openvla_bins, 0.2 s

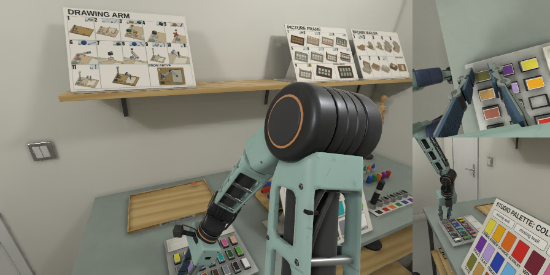R -74 434 553, -42 88 22, -32 -37 87, 29. Base. Camera 666, 0 -92 -39

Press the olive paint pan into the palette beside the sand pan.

129 129 128 128 128 128 36 128 128 128
